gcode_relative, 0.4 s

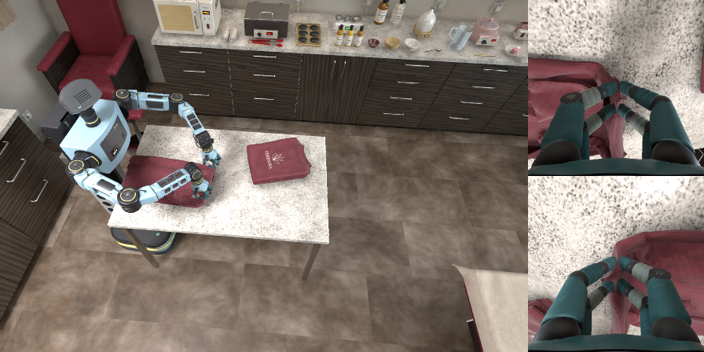R 573 -100 89, 12 0 -99, -99 0 -12, 0, tips 18 -5 131, 19 10 131, -19 8 132, -19 -8 131. L 568 106 89, 12 0 -99, 99 0 12, 0, tips 19 10 129, 19 -6 127, -19 -8 129, -19 9 129. Base. Camera 1016 -897 1540, -9 55 -83, 99 17 1

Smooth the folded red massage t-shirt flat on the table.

T1 G91 G1 X20.9 Y0.3 Z-39.6 A0.0 B4.4 C-0.1 S0.0
T2 G91 G1 X21.1 Y-0.1 Z-40.9 A-0.1 B4.6 C-0.3 S0.0
